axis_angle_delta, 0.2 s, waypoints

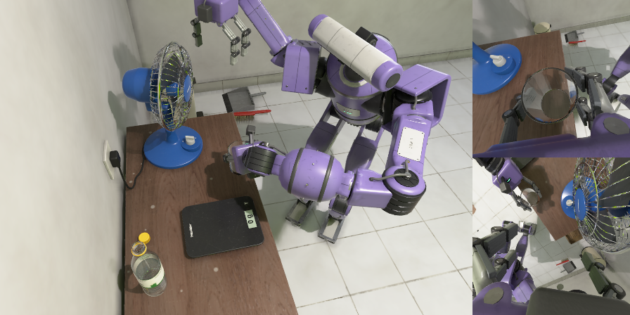R 419 -341 1161, 0 0 -100, 0 -100 0, 128. L 487 -227 857, -47 -58 -67, -78 63 0, 74. Camera 1118 170 1662, -56 -36 -74, -54 84 0

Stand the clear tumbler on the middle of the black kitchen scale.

right position: 0.0 0.0 0.0; gripper: 12.8
left position: 1.5 0.3 2.5; rotation: 0.34 -0.08 -0.94 0.3; gripper: 5.2
